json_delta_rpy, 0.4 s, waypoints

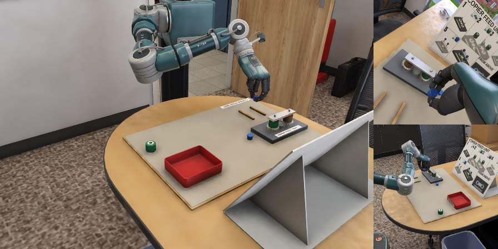R 532 101 121, 1 0 -100, 96 27 1, 13, tips 15 32 124, 24 61 125, 6 60 125, -10 42 56, -22 42 51. Base. Camera 1387 -448 566, -82 29 -49, 32 95 1

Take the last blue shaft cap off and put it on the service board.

{"arm": {"position": {"x": -25.4, "y": -49.1, "z": -61.2}, "rotation": {"roll": -0.3, "pitch": 0.6, "yaw": 0.0}, "grip": 0.00, "thumb": {"thumb_x": 1.0, "thumb_y": 17.9, "thumb_z": -5.9}, "index": {"index_x": -2.0, "index_y": -8.9, "index_z": -3.1}, "middle": {"middle_x": -1.0, "middle_y": -9.0, "middle_z": -4.1}, "ring": {"ring_x": -0.9, "ring_y": 1.7, "ring_z": -0.7}, "little": {"little_x": 0.3, "little_y": 0.0, "little_z": -0.1}}}
